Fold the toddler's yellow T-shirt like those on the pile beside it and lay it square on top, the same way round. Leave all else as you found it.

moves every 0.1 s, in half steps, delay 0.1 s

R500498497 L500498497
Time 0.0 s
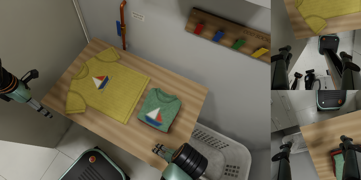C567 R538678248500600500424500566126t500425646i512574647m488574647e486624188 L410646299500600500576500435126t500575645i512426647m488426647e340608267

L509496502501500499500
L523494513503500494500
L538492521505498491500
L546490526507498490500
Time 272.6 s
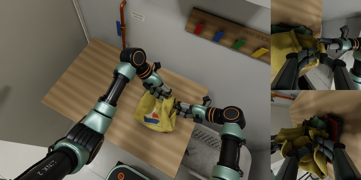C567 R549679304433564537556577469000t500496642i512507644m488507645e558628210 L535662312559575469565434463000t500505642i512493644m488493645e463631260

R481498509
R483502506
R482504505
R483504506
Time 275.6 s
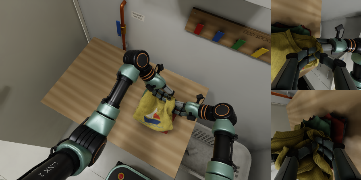C567 R546683307435567536559574468000t500496642i512506644m488506645e557626212 L538663310559575469565433463000t500505642i512493644m488493645e465631259

hold
R503498494500500503500 L499498499
R501492496 L496498502
R496492499502500504500 L493498502
R490492502503500506500 L493498502
R486494503 L492498500
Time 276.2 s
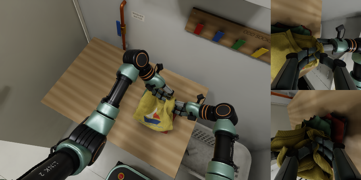C567 R545682307433565536557576469000t500496642i512506644m488506645e557626212 L537663311559575469565434463000t500505642i512493644m488493645e465631259

R487496505503500503500 L492498500
R487496505503500506500 L490498502
R489496503 L493498502
R493494502502500504500t500516491i500487494m500486493 L496500502
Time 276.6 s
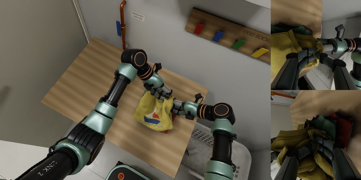C567 R543681308431562538554579470000t500496642i512506644m488506645e557626213 L535663312559575469565434463000t500505642i512493644m488493645e463631260

R496494499503500503500t500502499i500498499m500498499 L499502499
R497494497503500503500t500492503i500506502m500505502 L499504499
R497494497t500489503i500508502m500508502 L499504499
R497492497500500503500t500487503i500510502m500509502 L499504499
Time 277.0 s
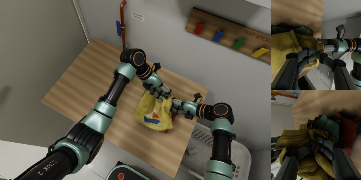C567 R542681309430560539553580471000t500492644i512509645m488508646e557626213 L535664312559575469565434463000t500505642i512493644m488493645e463631260

R499492499502500504500i500506501m500506501 L500504500
R504494496503500506500t500496501i500503500 L500508500
R508496494503500506500t500499500 L503510500
R511496491505500507500m500500499 L504512498
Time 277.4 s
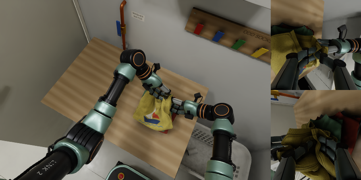C567 R542679309428557539550582472016t500482646i512515647m488515647e558626213 L535665312559575469565433463000t500505642i512493644m488493645e463630260

R512496492505500507500t500501500 L504512498
R511496491505500507500t500501500 L504512498
R510494493505500507500 L504512498
R511496491505500507500 L503512500
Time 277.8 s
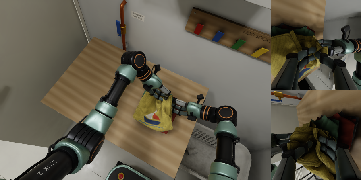C567 R544679308426553541546585475015t500483646i512515646m488515646e560626212 L536668313559575469565433463000t500505642i512493644m488493645e464630260

R512496492503500506500t500501500 L503512500
R511496494503500506500i500499500 L504510498
R510496493505500507500 L504512498
R507496493
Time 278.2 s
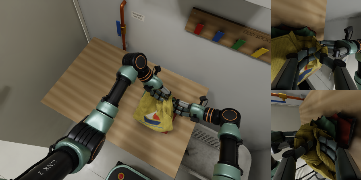C567 R547679307423548542543587477014t500484646i512515646m488515646e563626211 L537671313559575469565433463000t500505642i512493644m488493645e464630261

hold
hold
hold
hold
R496500502499500499500 L494490495
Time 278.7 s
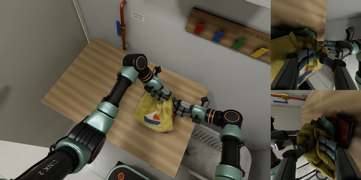C567 R547678306423547543541588478013t500484646i512515646m488515646e563626211 L537672313559575469565433463000t500505642i512493644m488493645e465630261

R495502506t500501499 L491482492
R492502509499500499500t500501500m500499501 L488476489
R492500509498500496500m500501500 L490476488
R493502507t500503499i500498499m500499499 L491476489
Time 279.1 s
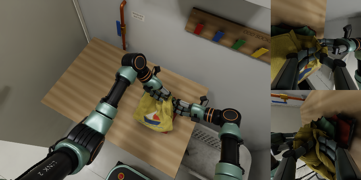C567 R546679308423549542543587477012t500485645i512514646m488515647e563624213 L535668311559575469565434463000t500505642i512493644m488493645e463631259

R495502509t500501500i500500501m500499500 L493478490
R496500510499500499500i500499500 L494484492
R496498513498500496500i500501500m500501500 L498492493
R498498514498500496500t500504499i500497499m500498499 L501494493
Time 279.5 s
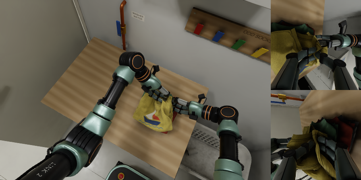C567 R546680311424550541544586476010t500486645i512513646m488514646e564621217 L534665310559575469565434463000t500505642i512493644m488493645e462632258

R496498513498500496500t500507497i500495498m500496498
R499496513t500508497m500495499 L501496493
R498498511500500497500t500505498 L504496493
R500496506t500501500i500499500m500499500 L509498490
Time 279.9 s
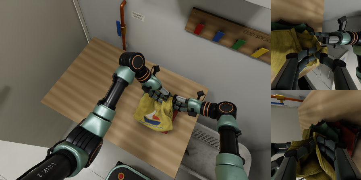C567 R545680314425552541546585475000t500493643i512509645m488510645e566615222 L534665309559575469565434463000t500505642i512493644m488493645e462632258

R499496499499500499500t500499501i500500501 L516500488
R501496496t500498502i500501501m500501501 L518502486
Rt500497501m500502501 L518504486
Rt500498501i500501501 L519504488
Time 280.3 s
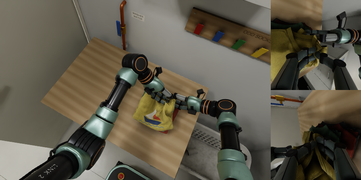C567 R545680315425553541546585475001t500492644i512509645m488510645e566614223 L537665307559575469565434463000t500505642i512493644m488493645e465632256

R498496496 L519502488
L519502488
L518504486
Rt500499501 L514508491
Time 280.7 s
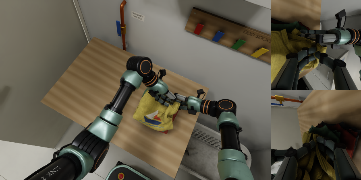C567 R546680315426553541546585475003t500490645i512510646m488511646e566614223 L541666305559575469565434463000t500505642i512493644m488493645e468632254

Ri500501500 L507514498
L504516501
L504516501
L503516500
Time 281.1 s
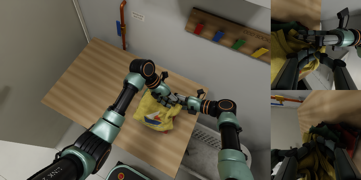C567 R545680315426553541546585475005t500489645i512511646m488511646e566614223 L543669305559575469565434463000t500505642i512493644m488493645e469632254

L503514500
L501508499
hold
hold
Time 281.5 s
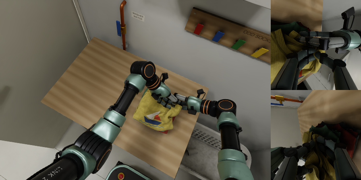C567 R545680315426553541546585475005t500489645i512511646m488511646e566614223 L544672305559575469565434463000t500505642i512493644m488493645e469632254

hold
Rm500501501
hold
R498494493
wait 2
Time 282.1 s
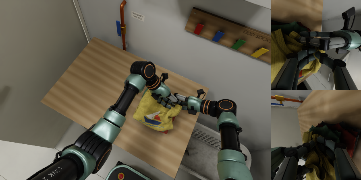C567 R545680314426553541546585474005t500489645i512511646m488512647e565615222 L544672305559575469565434463000t500505642i512493644m488493645e469632254

hold
hold
L500504500
R498494496t500498500i500502500m500501500 L500512500500500503500
Rt500495500i500504500m500502500 L499514499502500504500
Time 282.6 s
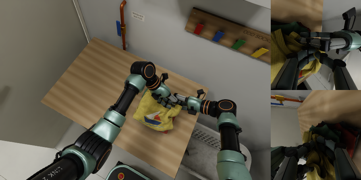C567 R545680314426553541546585475007t500488645i512512646m488513647e565615222 L544674305558575469566434463000t500505642i512493644m488493645e469632255

R498494496t500495500m500503500 L499514499
R498494496t500495500i500504500m500504500 L497514500503500503500
R498494496 L497514500
R504494493t500498500 L499506499501500501500
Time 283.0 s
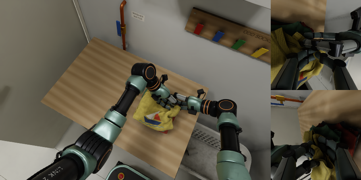C567 R545679314426553541546585475015t500483646i512516646m488516647e565616221 L544677306557577470567436462000t500505642i512493644m488493645e470632254

R511494488t500498500i500502500 L499502499501500501500
R518494486t500499500
R518494486t500499500m500500499 L500498497500500503500
R518494486
